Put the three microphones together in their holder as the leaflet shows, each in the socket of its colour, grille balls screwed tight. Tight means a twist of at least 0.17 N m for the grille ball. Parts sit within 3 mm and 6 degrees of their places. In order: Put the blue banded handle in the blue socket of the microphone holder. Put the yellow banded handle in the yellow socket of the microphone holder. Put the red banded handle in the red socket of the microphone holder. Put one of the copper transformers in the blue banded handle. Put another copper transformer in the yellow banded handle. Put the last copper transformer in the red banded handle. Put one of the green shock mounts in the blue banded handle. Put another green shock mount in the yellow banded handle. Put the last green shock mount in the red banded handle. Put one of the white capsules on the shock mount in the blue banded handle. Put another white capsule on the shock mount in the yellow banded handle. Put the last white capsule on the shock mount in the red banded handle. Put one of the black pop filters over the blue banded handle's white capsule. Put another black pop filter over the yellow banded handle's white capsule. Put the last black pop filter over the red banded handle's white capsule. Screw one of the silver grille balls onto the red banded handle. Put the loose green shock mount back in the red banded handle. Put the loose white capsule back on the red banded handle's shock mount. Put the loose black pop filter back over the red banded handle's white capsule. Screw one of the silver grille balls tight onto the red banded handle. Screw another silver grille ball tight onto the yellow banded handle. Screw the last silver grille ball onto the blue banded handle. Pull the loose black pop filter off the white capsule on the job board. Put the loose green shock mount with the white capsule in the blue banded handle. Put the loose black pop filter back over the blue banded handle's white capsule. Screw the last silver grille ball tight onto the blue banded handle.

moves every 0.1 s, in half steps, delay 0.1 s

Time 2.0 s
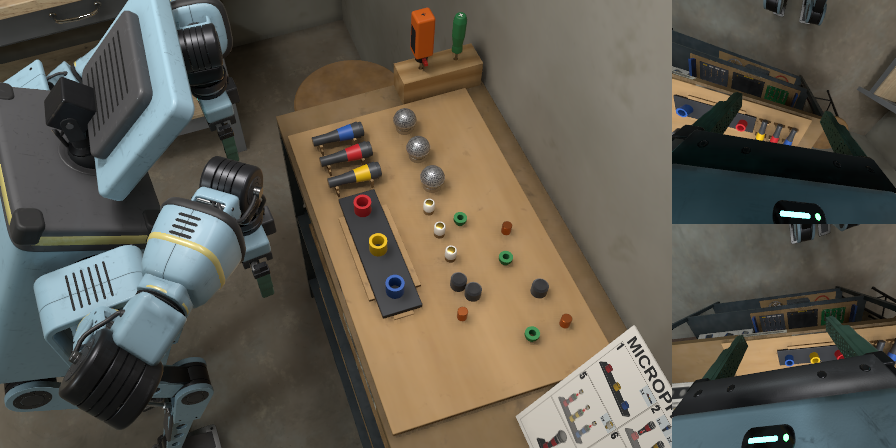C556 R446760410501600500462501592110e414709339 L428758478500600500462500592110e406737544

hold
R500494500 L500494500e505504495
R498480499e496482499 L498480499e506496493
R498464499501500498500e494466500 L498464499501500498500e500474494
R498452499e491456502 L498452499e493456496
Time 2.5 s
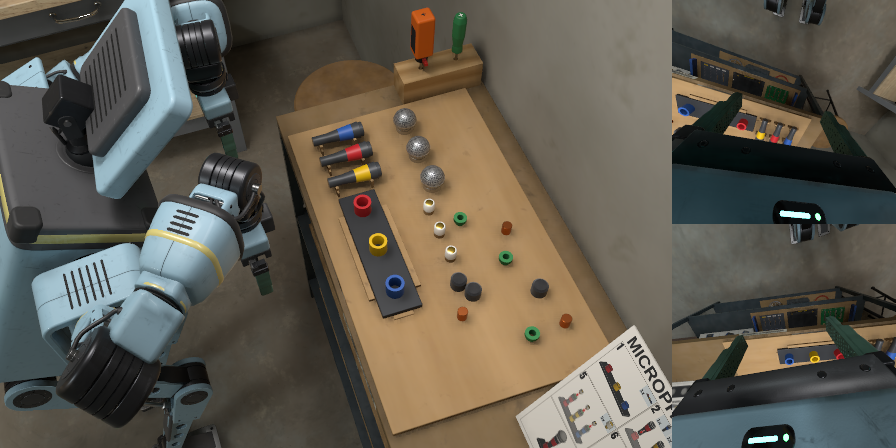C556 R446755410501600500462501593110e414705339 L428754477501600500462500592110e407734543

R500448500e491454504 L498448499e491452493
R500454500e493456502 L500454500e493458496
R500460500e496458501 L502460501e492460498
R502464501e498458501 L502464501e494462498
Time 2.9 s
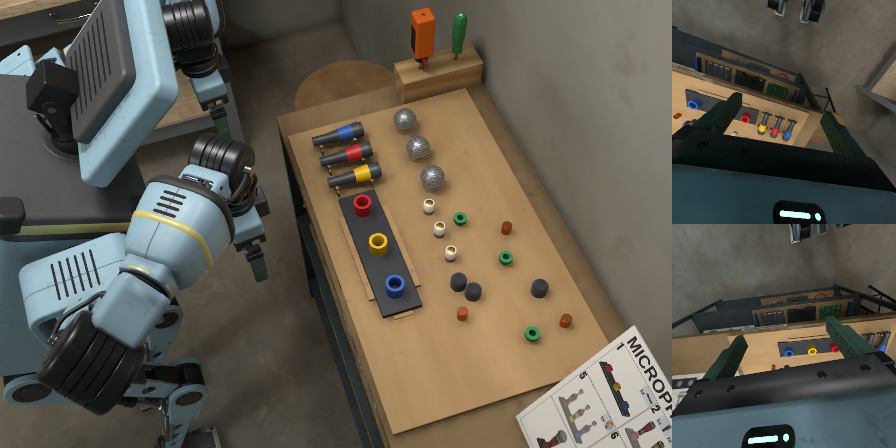C556 R446745410501600500462501592110e412695340 L427743477501600500462500592110e405724542

R502470501e499458502 L502470501e494466500
R502486501499500502500e501466502 L502486501499500502500e495478503
Re504486501 Le499494504
hold
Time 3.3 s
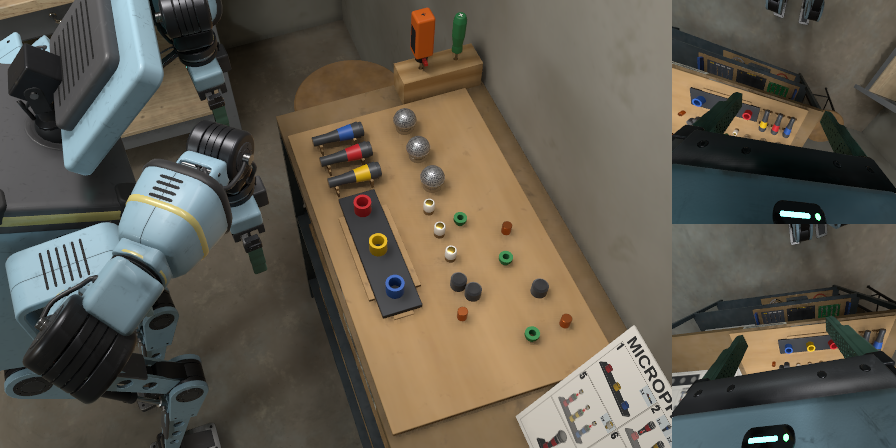C556 R446741410500600500462500592110e412688340 L428740477500600500462500592110e404720542

L500500500
hold
hold
L500498500 B502498501
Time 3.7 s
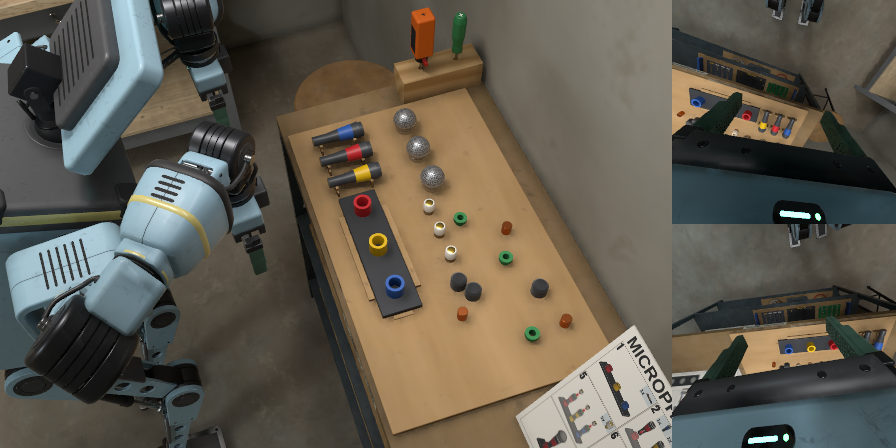C556 R446741410500600500462500592110e412689340 L428740477500600500462500592110e404720542

B508493503
B516486506
B524480508
B530474510
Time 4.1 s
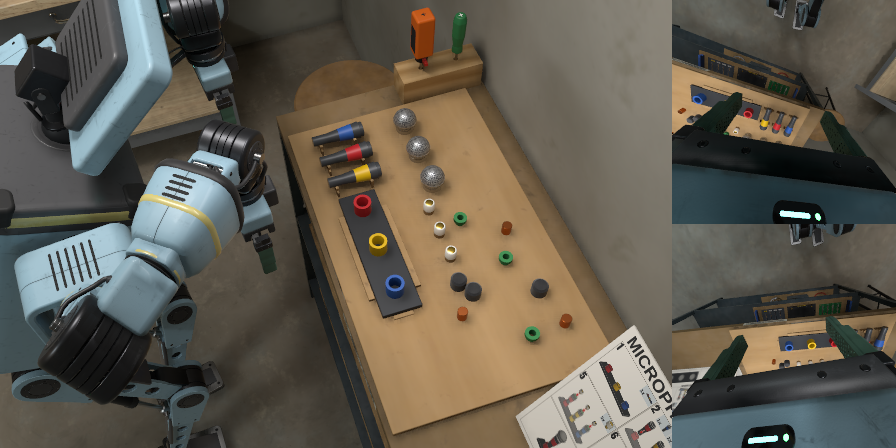C556 R454741409501600500460501592110e422689339 L434739476500600500460500592110e410720540

B535470512
B538468514
B539467514
B538467514
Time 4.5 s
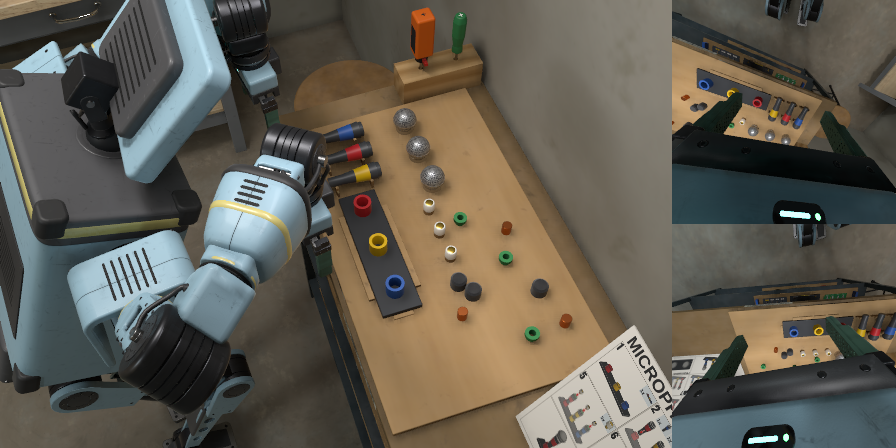C556 R476741407501600500457500590110e446689336 L454740474500600500457500590110e427720537

B535470513
B531473511
B526478509
B520483507
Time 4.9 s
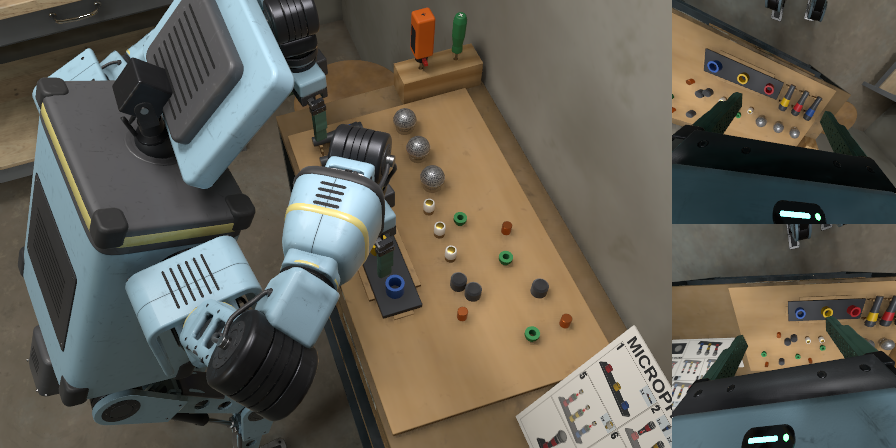C556 R495741406500600500454500589110e468689334 L471740472500600500453500588110e441720534

B512490505
hold
hold
hold
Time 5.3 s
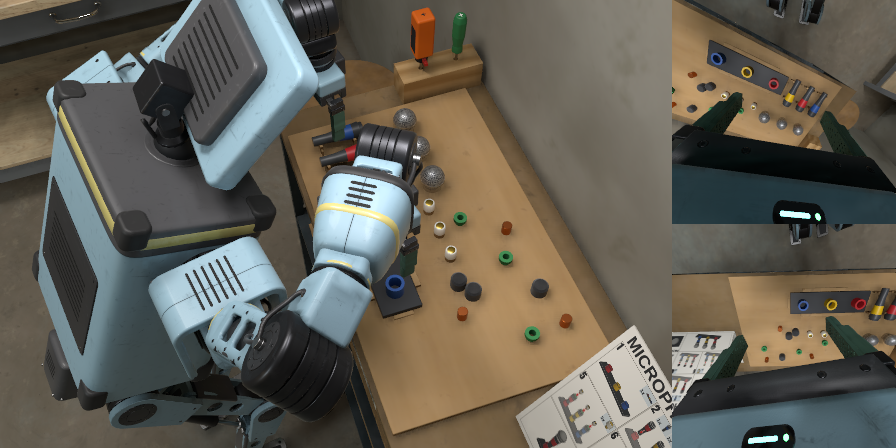C556 R499741406500600500453500588110e472689334 L474740472500600500453500588110e444720533

hold
hold
hold
hold
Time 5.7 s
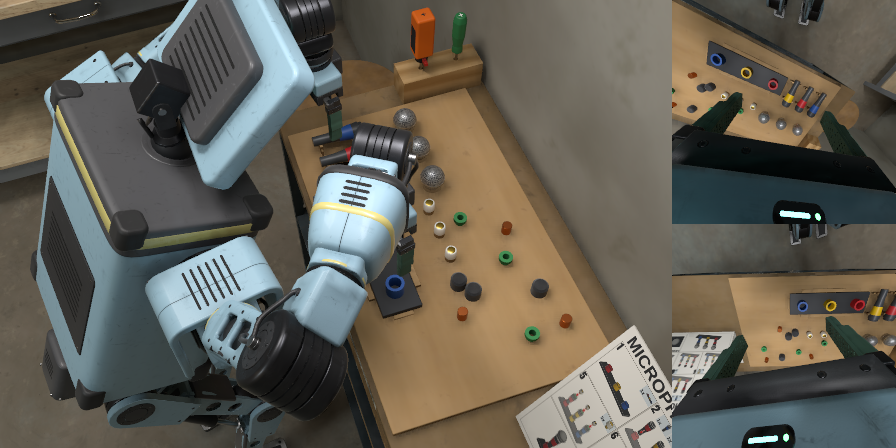C556 R499741406500600500453500588110e472689334 L474740472500600500453500588110e444720533

hold
E490495
E468483
E445471
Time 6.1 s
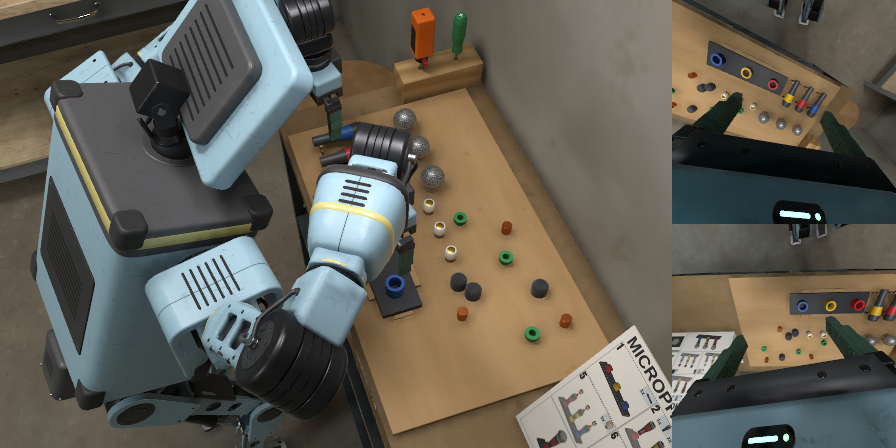C556 R499741406501600500453500588110e472689334 L474740472500600500453500588110e444720533

E437467
E452475
hold
hold
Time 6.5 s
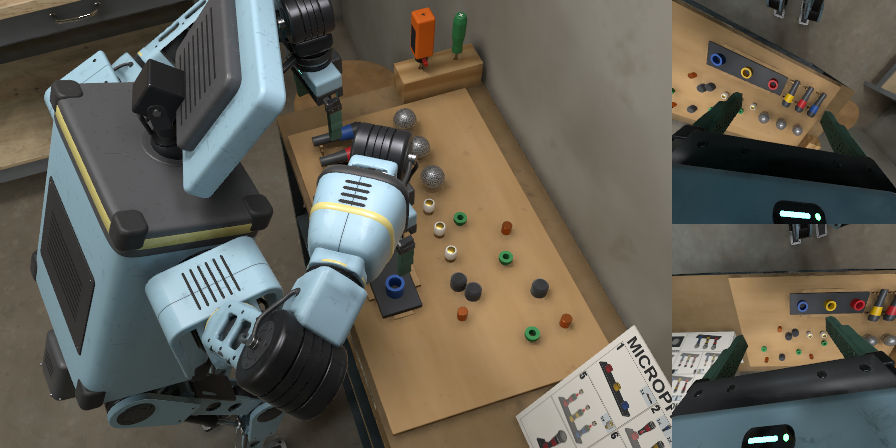C556 R499741406501600500453500588110e472689334 L474740472500600500453500588110e444720533

hold
hold
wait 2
R498512480500500500460 L501518514497502506460e492506515
R496526457500500500460 L501538530495504512460e481510534
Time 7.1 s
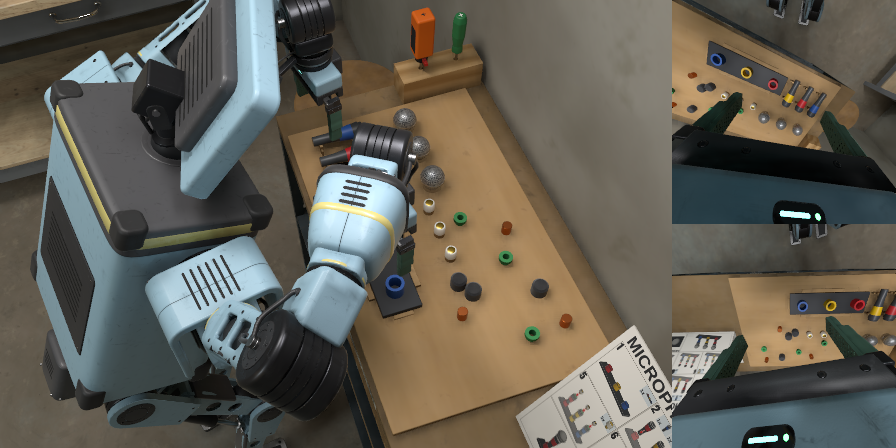C556 R499741406501600500453501588110e472690332 L474740472500600500453500588109e443720535

R494538435500500500460 L502556544492504517460e472508543
R492544419500500500460 L503568555492506521460e463504549
R491550413500500500460 L502574560490508523471e463504545
R492550417 L502572559490506523500e468506537
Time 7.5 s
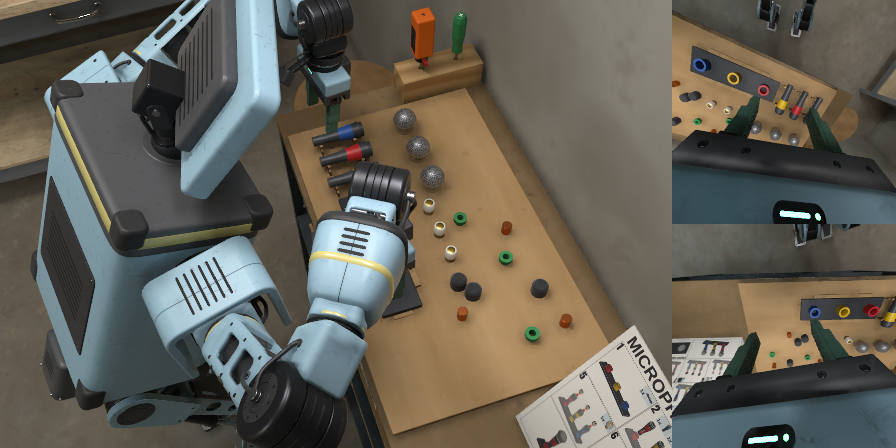C556 R498750390501600500453500588057e471708316 L474753482485599495457498590051e436722545

R496536439 L502552542492504515500e484512523
R498522464 L501532526497502510500e493514513
R499518474 L500524520497502508500e495506508
R499518474e515562489 L500522520497502508500e493502505
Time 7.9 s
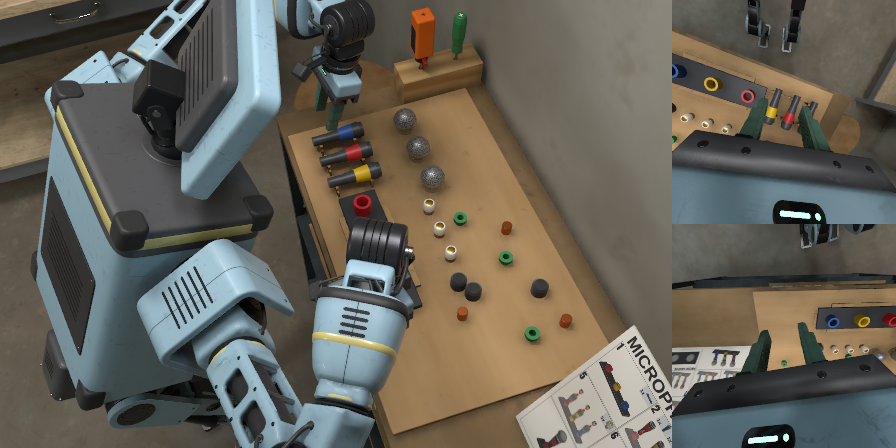C556 R497757378501600501453500589039e474728308 L475764491474596490460498591044e434724548

R500516476e511556491 L502520518497502506500e493502505
R500516476498498500500 L500522518497502506500e497508506
R507528475e466502483 L499530526497504510500e497520506
R521552472498502500500e448484479 L500550544494506518500e501536512
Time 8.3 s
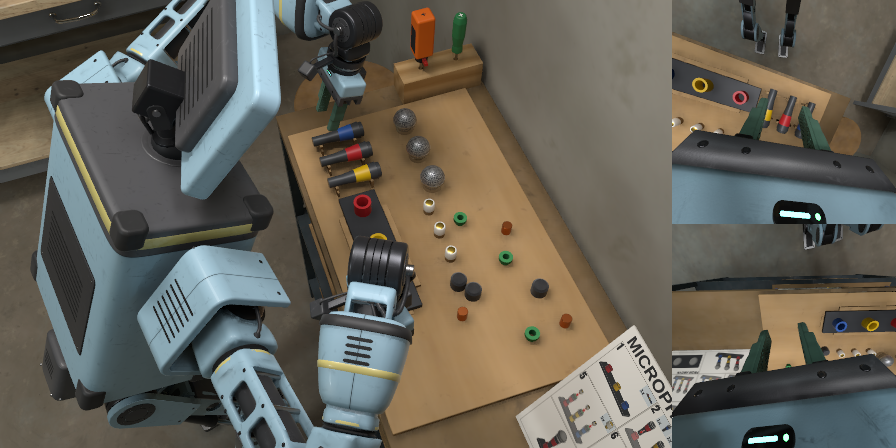C556 R497761373501600500453500588039e471735305 L475769495469594489461498592044e433726550

R540570484500504502500e469486489 L502568557492506521500e501534514
R553572513500506502500e533524511 L504576561490506523500e503532508
R562564542500506500500e585562531 L506574563490506523500e510526503
R565556559500506500500 L504574565492508523500e515532495
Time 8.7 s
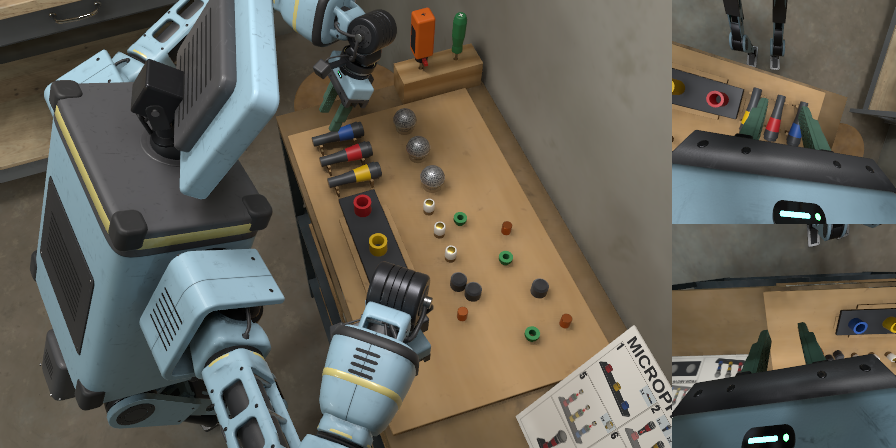C556 R506775373500600500456500590039e476740307 L475783507453587484466499594044e433734552

R564552565500506500500 L502570559492508521500e519538492
R562552564500506498500 L501564550492506519500e521530486
R558550560500506498500e564570563 L502550538494504516500e517522486
R549546551500506498500e545546551 L500530520e511514491
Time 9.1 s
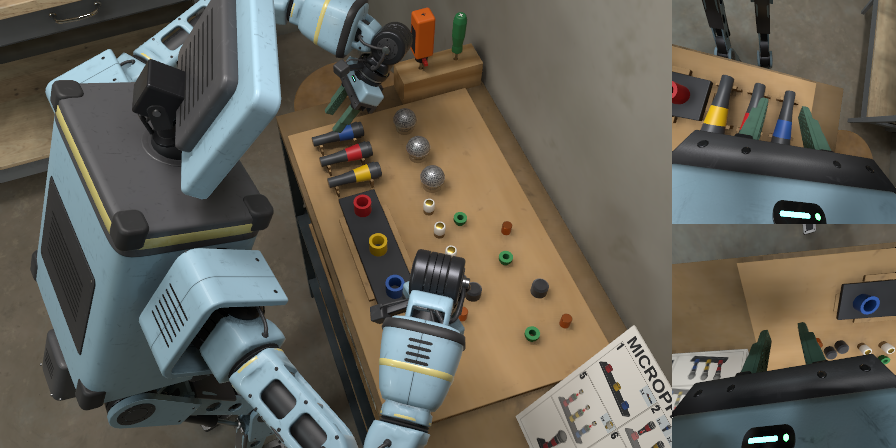C556 R521787386500600500460500592039e495759320 L476798519439577481471500596044e437740549

R535540536 L499516506500502502500
R516526518 L500504500
R506516505 L500504500500500500500
hold
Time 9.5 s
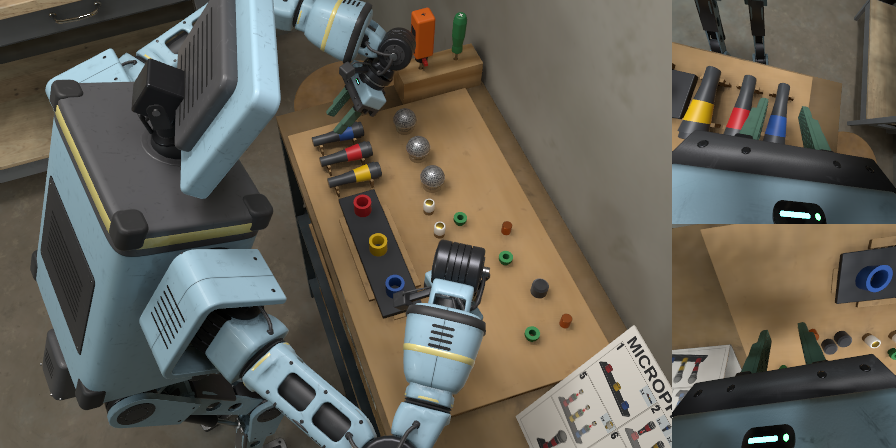C556 R527794392500600500462500593039e499764325 L476801521437575481472500596044e438742549

R500502500 L500500500
hold
hold
L498516496
L497534494
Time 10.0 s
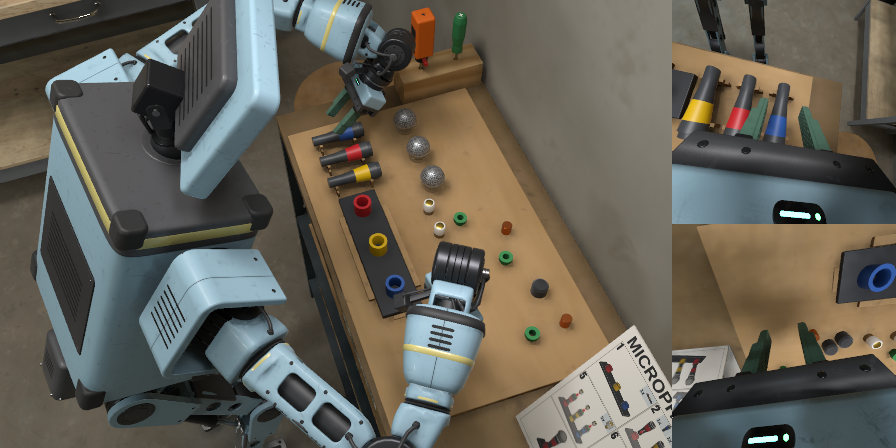C556 R527794392500600500462500593039e499764325 L476801521437575481471500596044e438742549

L496542496
L498538500
L500534500
L500530500
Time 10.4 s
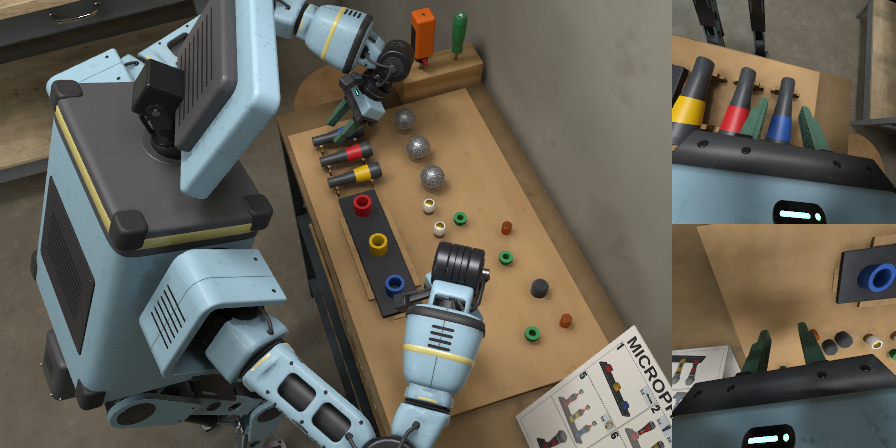C556 R527794392500600500462500593039e499764325 L476810520437575481472500596044e439747548

L500518500
hold
hold
L500500500500500500460
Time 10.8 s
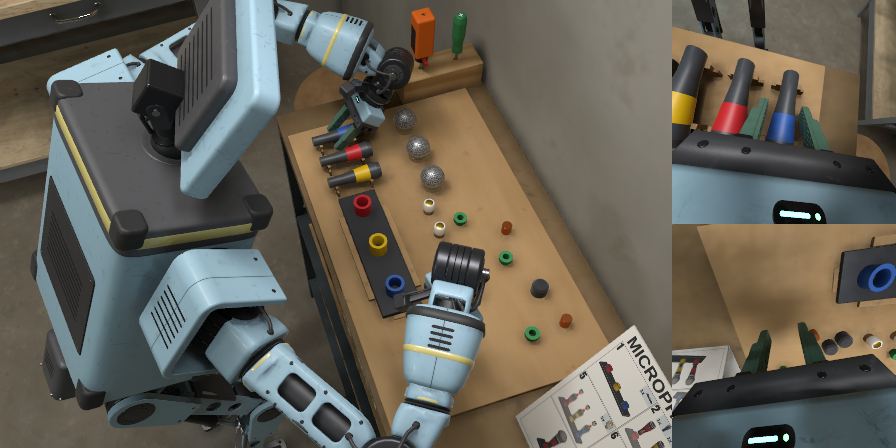C556 R527794392500600500462500593039e499764325 L476813520437575481472500596044e439749548

L500500500500500500460
L500500500500500500462
hold
L500496500
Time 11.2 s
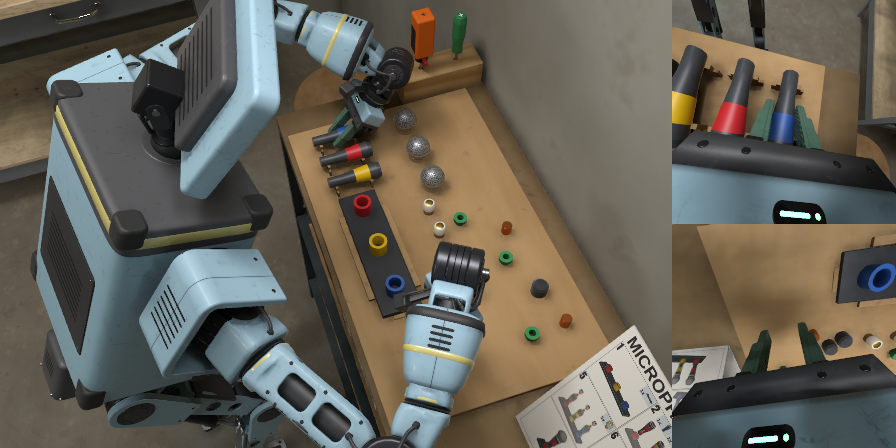C556 R527794392500600500462500593039e499764325 L476813520437575481472500596029e439749548

L500478500
L500458500
L500448500e498466502
L500450500
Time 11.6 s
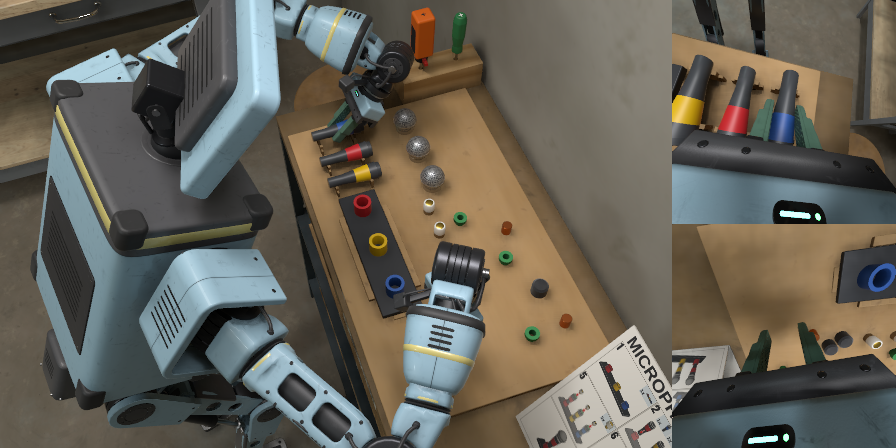C556 R527794392500600500462500593039e499764325 L476806520437575481471500596029e438744549

L500468500
hold
L500498500
hold
L502498496
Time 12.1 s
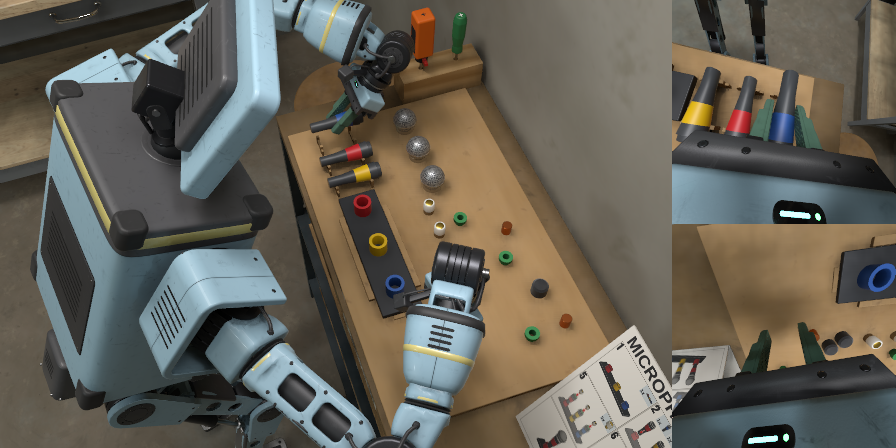C556 R527794392500600500462500593039e499764325 L476802520437575481472500596029e438742549

L506498482499504492500
L509496467498508484500
L515492449496512476500
L520492436495514469500
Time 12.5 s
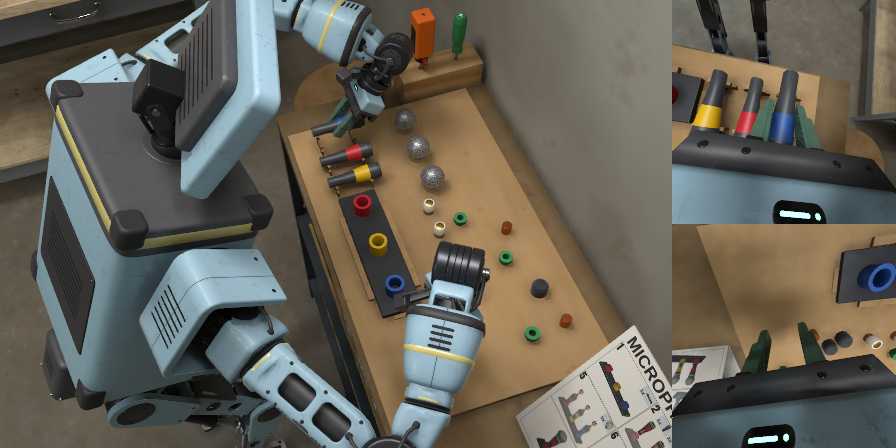C556 R527794392500600500462500593039e499764325 L477801515443580483476503597029e438740549

L521490430493514467500
L521490430493514465500e498478498
L523488430493514465500e501474494
L523488430493514467500
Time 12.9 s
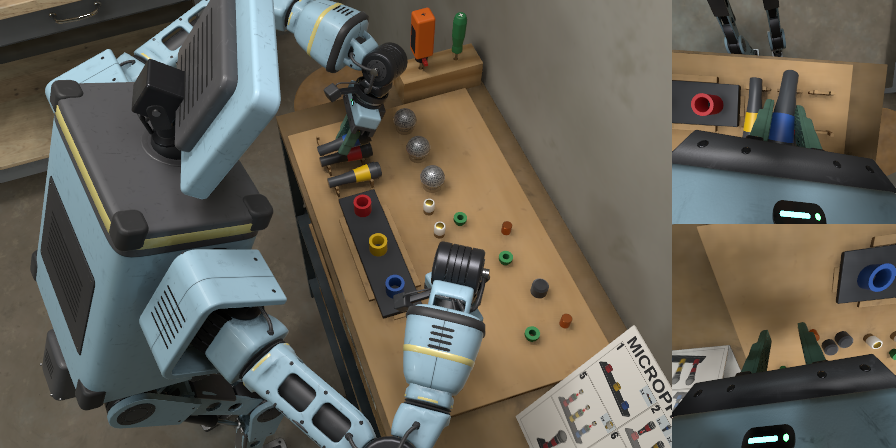C556 R527794392500600500462500593039e499764325 L482799500463592485489512599029e438736548

L521488428493514467500
R500500500 L521488428493514465500
L523488430495514465500
L523486430495516467500
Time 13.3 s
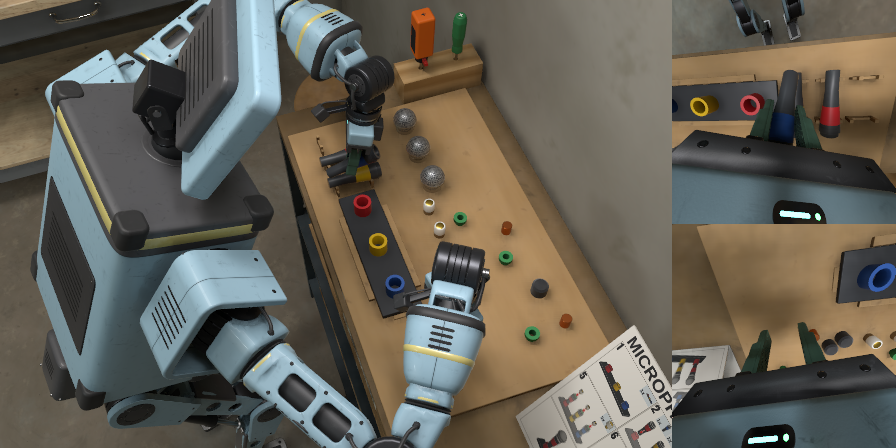C556 R527795392500600500462500593039e499764325 L486797484485597483503518598029e439733546

L521486428493516467500e512484481
L521486428493514465500
L521484428493514465500
L521484428493516465500
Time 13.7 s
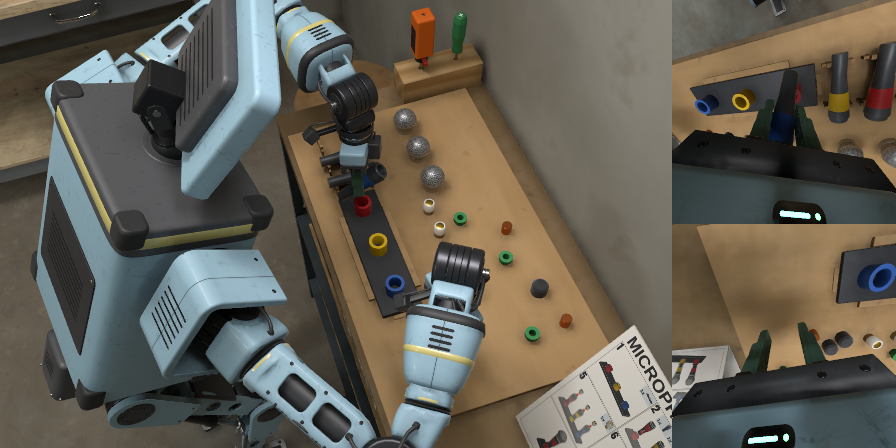C556 R527795392500600500462500593039e499764325 L491794468508597479519519596029e442730541

L521484428495516467500
L521484428495514467500
L521484428493514465500e517486468
L521482428493516465500
